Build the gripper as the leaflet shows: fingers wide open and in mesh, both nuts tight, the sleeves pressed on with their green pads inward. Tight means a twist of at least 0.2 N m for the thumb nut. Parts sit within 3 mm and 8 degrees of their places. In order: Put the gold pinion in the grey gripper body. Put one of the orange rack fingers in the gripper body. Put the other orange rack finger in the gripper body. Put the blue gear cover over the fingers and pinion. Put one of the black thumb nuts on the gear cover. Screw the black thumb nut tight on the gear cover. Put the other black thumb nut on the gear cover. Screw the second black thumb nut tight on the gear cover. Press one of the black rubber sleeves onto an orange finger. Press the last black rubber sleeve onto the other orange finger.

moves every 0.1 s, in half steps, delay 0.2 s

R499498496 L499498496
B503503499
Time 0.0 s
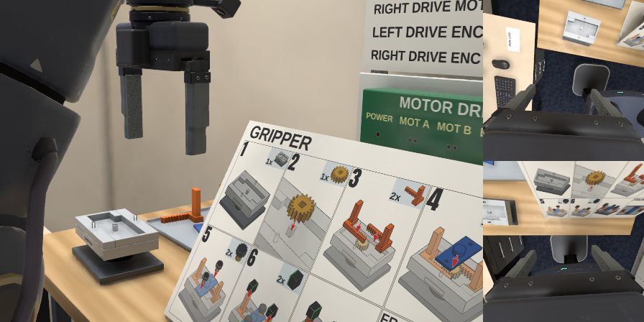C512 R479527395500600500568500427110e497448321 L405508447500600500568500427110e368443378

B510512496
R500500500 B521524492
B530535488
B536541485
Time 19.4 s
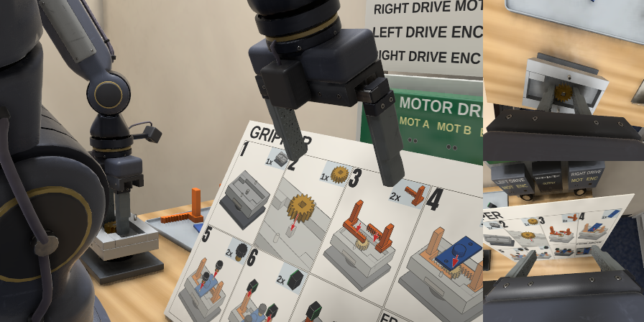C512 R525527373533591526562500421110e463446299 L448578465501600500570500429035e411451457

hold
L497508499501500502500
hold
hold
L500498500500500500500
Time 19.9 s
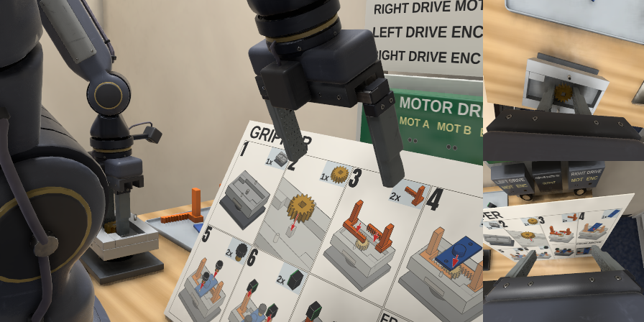C512 R525527373533591526562500421110e463446299 L448578465500600500570500429035e411451457

hold
hold
hold
hold
hold
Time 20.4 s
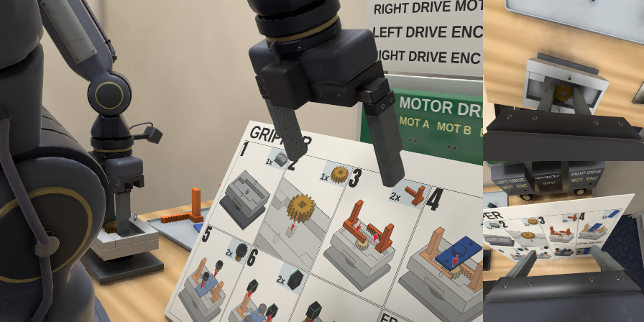C512 R526527373533591526562500421110e463446299 L448578465500600500570500429035e411451457

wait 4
L499500498500500500515
L499500498500500500508
hold
hold
hold
L497500499
hold
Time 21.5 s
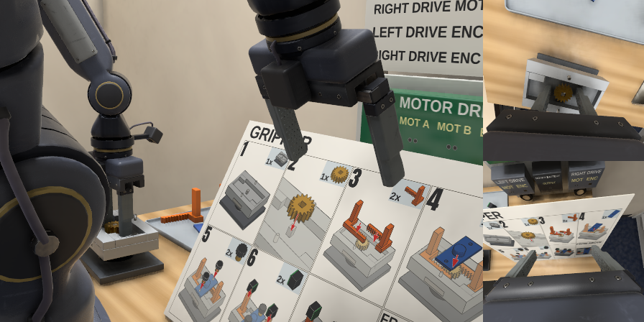C512 R526527373533591526562500421110e463446299 L448578465500600500570500429046e411451457

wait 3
L498492501
L500486500
L502478499
L501472497
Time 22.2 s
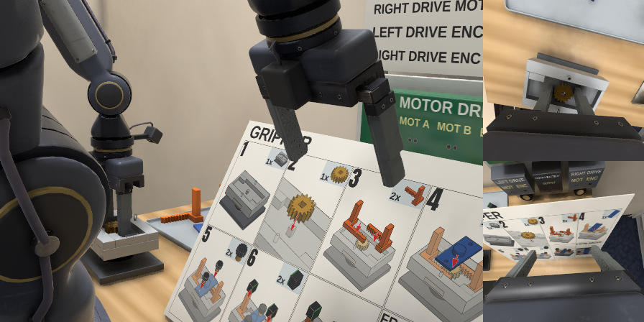C512 R526527373533591526562500421110e463446299 L448578465500600500570500429043e411450457

L500462500
L499456503500498500500
L502450506500490500500
L506450511500480500500
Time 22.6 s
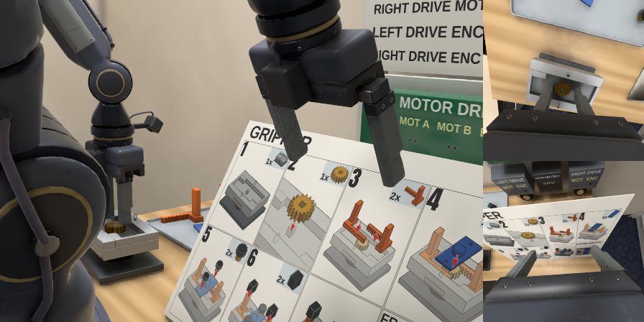C512 R526527373533591526562500421110e463446299 L448572465500600500570500429043e406448454

L513458523500472500500
L518472536500468500500
L524486547500464500500
L525494550500464500500
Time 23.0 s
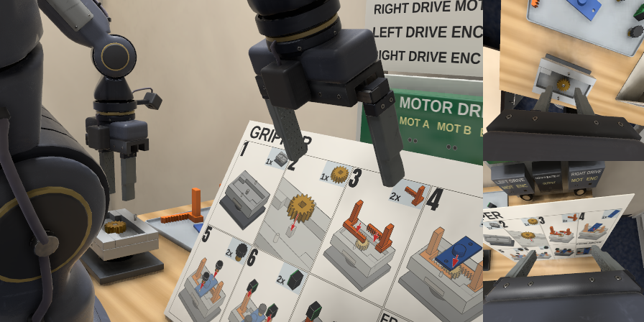C512 R525527373533591526562500421110e463446299 L450563467500600500578500438043e400446450

L524500553500464500500
L522502552502466499500
L525502548502466499500
L528502545500466500503
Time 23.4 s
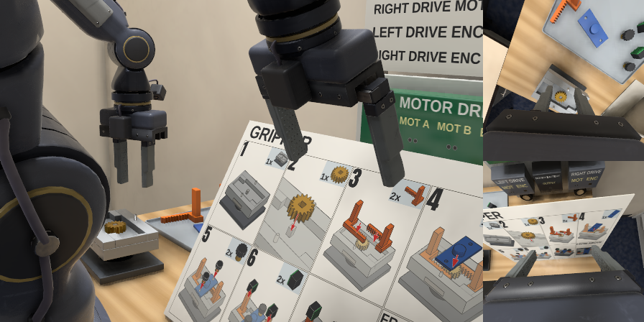C512 R526527373533591526562500421110e463446299 L455561477500600500591500459043e405447453

L527502550500464500500
L526504552501464497500
L525502548502466499500
L524500547500466500496
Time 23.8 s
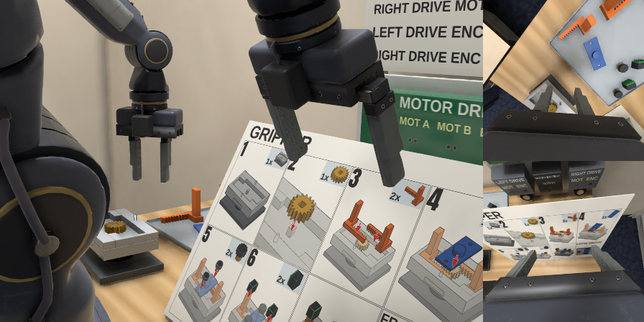C512 R526527373533591526562500421110e463446299 L460562488499600500599500483043e411451457

L526500546500464500500
L526500546502464499495
L527500548502464499505
L525502548502466499500
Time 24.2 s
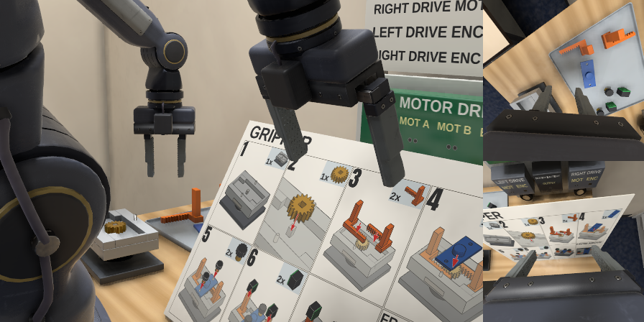C512 R526527373533591526562500421110e463446299 L466562498500600500600500508046e417454461

L523508549499466498500
L523516543499466498500
L523524538500468500500
L518528532502472499500
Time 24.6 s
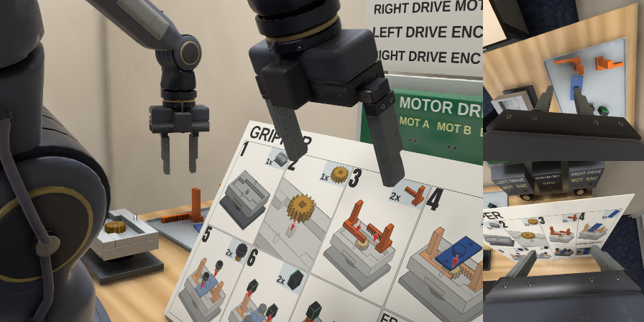C512 R526527373533591526562500421110e463446299 L470563507500600500596500530041e424459464

L515524524502482499500
L512518521502490499500
L510514515
L506510511
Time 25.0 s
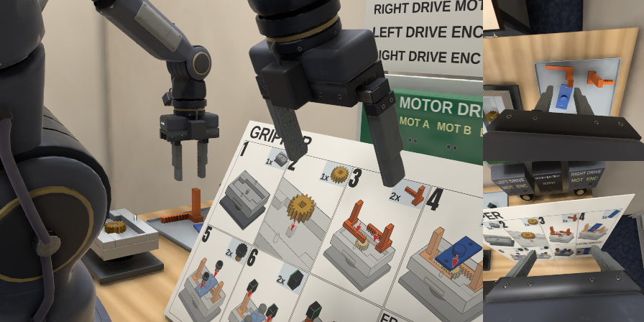C512 R526527373533591526562500421110e463446299 L475568515500600500587500550041e430465468

L504504505
hold
hold
hold
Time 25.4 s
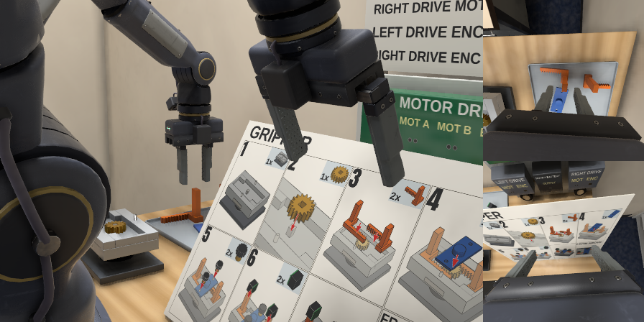C512 R526527373533591526562500421110e463446298 L477571518500600500586500551041e432468470

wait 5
L500506500500500500503
L500514500500500500496
L501526502
L501530504500500500494
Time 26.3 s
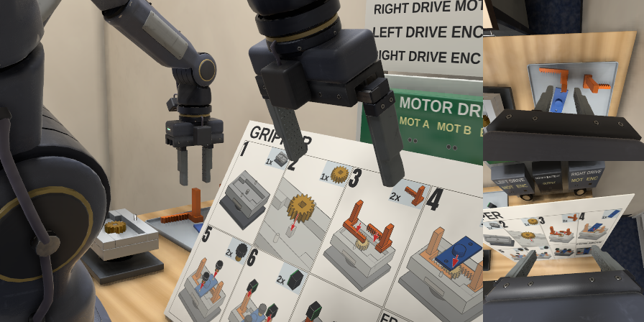C512 R526527373533591526562500421110e463446299 L477572518500600500586500551041e432469470

L501534502500500500504
L500534500
L497536499
L498534501499500498497
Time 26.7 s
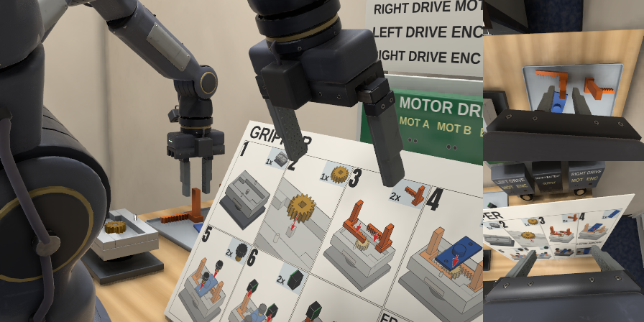C512 R526527373533591526562500421110e463446299 L478578518500600500586500551035e434472472

L499528498499500498507
L499520498
hold
hold
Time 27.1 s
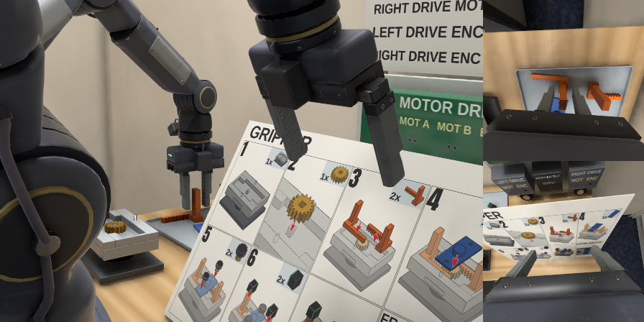C512 R526527373533591526562500421110e463446299 L478585518500600500586500551035e436476474

L499498498
L499498498500500500468
hold
hold
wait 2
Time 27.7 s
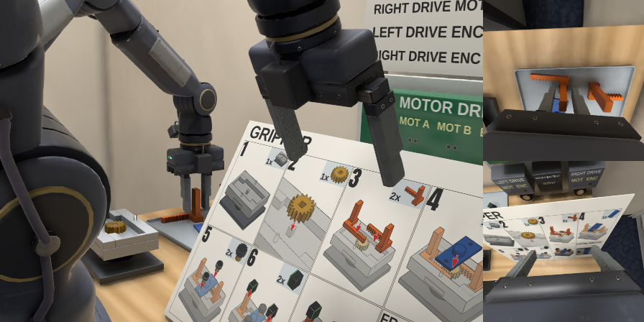C512 R526527373533591526562500421110e463446298 L478586518500600500586500551032e436476474

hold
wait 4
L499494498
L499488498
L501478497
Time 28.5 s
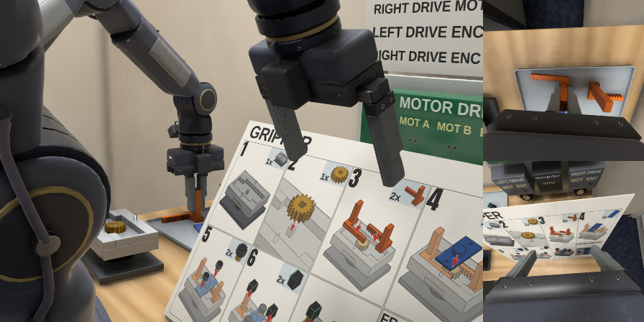C512 R526527373533591526562500421110e463446299 L478586518500600500586500551011e436476474

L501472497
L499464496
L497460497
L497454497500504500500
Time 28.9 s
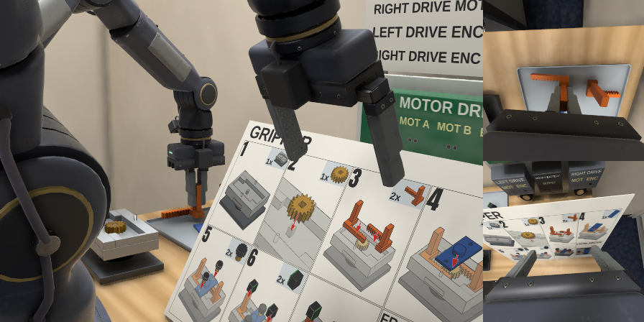C512 R526527373533591526562500421110e463446299 L478582518500600500586500551011e436475473

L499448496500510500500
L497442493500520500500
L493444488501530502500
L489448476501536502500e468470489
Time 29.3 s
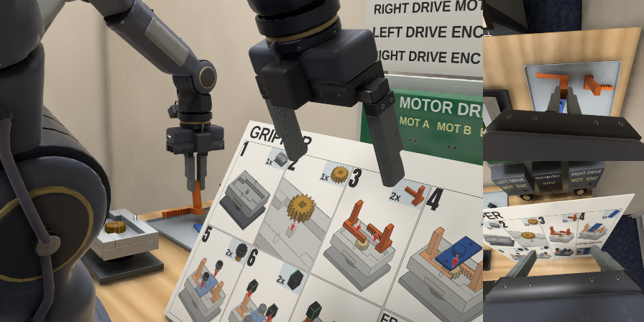C512 R526527373533591526562500421110e463446299 L478573518501600500587500549011e433470471

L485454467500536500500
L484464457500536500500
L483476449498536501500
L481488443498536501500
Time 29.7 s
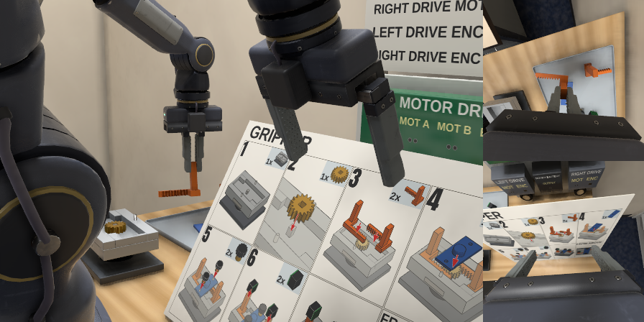C512 R526527373533591526562500421110e463446299 L476563513500600500596500527011e427463468

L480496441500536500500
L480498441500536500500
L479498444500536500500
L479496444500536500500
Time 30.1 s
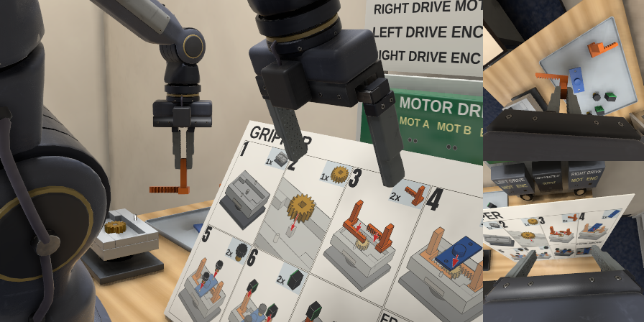C512 R526527373533591526562500421110e463446299 L472560503500600500600500502011e420457463

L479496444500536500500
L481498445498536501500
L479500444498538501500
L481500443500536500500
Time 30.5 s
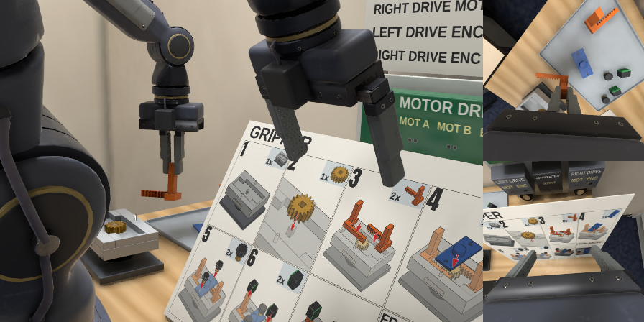C512 R526527373533591526562500421110e463446299 L469559493500600500598500480011e415453459

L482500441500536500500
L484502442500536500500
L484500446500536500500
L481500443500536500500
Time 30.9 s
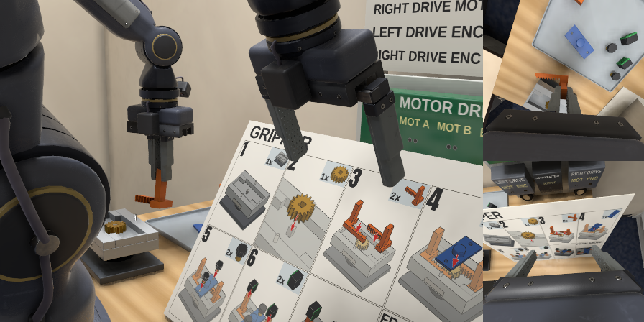C512 R526527373533591526562500421110e463446299 L465560480500600500588500452011e411450456

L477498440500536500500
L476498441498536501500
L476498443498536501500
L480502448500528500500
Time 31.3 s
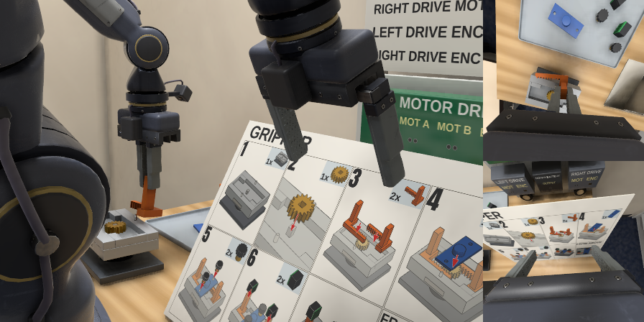C512 R526527373533591526562500421110e463446299 L461560468500600500573500431011e407447453

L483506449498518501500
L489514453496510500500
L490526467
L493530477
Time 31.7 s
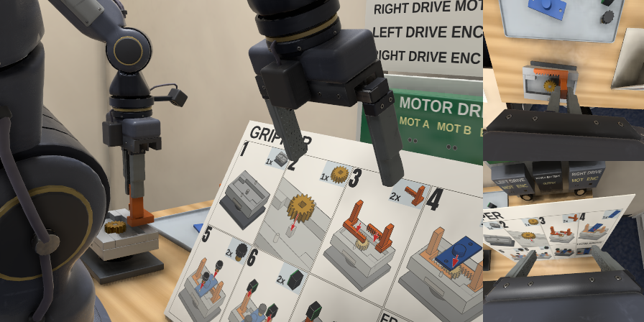C512 R525527374533591526562500421110e463446299 L458561458500600501557501418012e404446450

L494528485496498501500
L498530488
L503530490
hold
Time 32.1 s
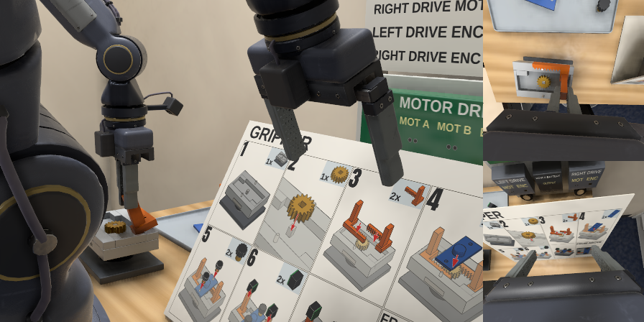C512 R525527373533590526562500421110e463445299 L456564454500600502555502417012e406446450

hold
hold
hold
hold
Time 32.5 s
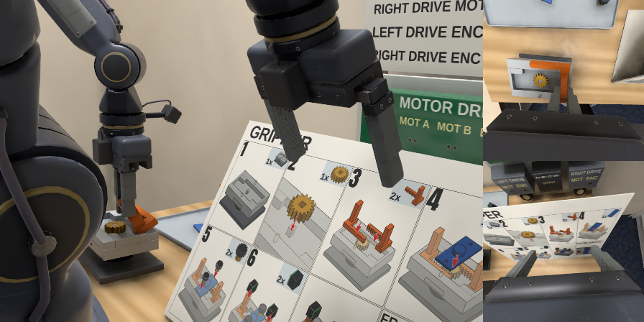C512 R525527373533591526562500421110e463446299 L455567453499600500556501417011e407446451

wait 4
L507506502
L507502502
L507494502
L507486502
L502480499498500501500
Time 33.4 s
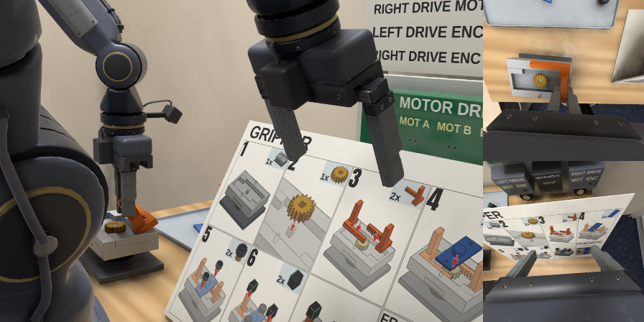C512 R525527373533591526562500421110e463446299 L455566453499600500556501417011e407447451

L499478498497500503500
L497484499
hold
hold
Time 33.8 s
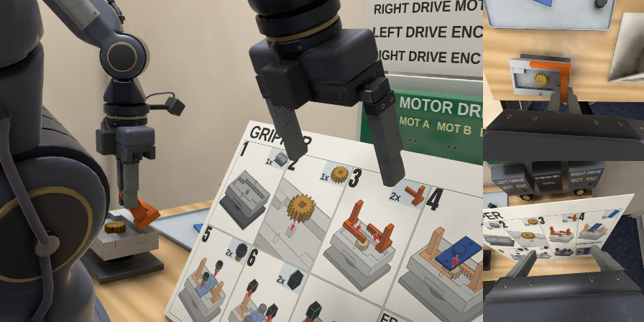C512 R526527373533591526562500421110e463446299 L456563453498600499556500417011e405446450

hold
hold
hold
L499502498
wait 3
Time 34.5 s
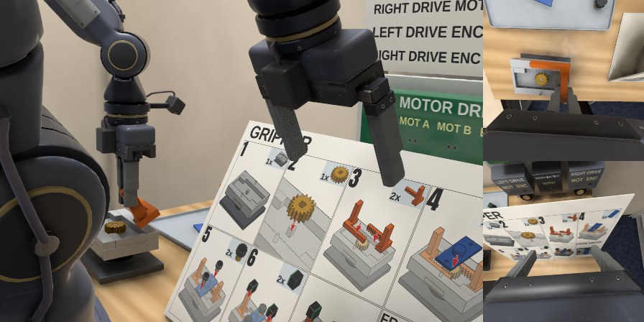C512 R526527373533591526562500421110e463446299 L456563453498600499556500417011e405446450

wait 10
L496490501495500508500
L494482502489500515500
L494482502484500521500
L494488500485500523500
